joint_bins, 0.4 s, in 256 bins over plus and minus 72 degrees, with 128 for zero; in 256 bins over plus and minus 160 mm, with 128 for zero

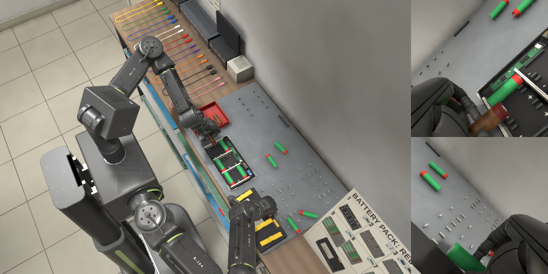R joints 101 80 -125 136 30 -51 73, 432 -269 102, 10 1 -99, 99 10 10, 6, tips 13 26 104, 13 52 105, 5 38 52, -9 35 47, -18 35 43. L joints 98 40 -124 129 46 -68 103, 415 117 64, -17 0 -99, -99 -1 17, 7, tips 15 -25 90, 15 -52 91, 5 -37 52, -9 -35 47, -18 -35 43. Torso joints 709. Base. Camera 103 -617 1370, 19 49 -85, 88 -47 -7

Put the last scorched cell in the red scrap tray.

128 128 128 128 128 128 128 0 128 128 128 128 128 128 128 128 128 128 128 128 128 128 128 124 156 129 119 115 144 103 0 128 128 128 128 128 128 128 128 128 128 128 128 128 128 128 129 128 128 128
